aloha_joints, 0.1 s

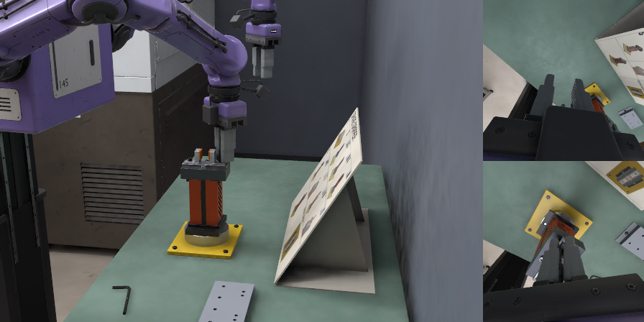R joints 117 7 57 93 98 73 0, 458 21 203, 0 0 -100, 78 -63 0, 9. L joints 147 65 40 109 78 106 -134, 459 337 331, 0 0 -100, 72 -69 0, 28. Torso joints 822. Base. Camera 838 -1147 593, -27 91 -31, 96 28 0
[2.567, 1.135, 0.703, 1.902, 1.357, 1.852, -2.334, 0.30, 2.042, 0.117, 0.992, 1.628, 1.713, 1.280, -0.005, 0.09, 0.822, 0.000, 0.000, 0.000]

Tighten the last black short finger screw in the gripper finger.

[2.567, 1.135, 0.703, 1.901, 1.357, 1.852, -2.335, 0.30, 2.042, 0.116, 0.991, 1.626, 1.715, 1.279, 0.029, 0.00, 0.822, 0.000, 0.000, 0.000]
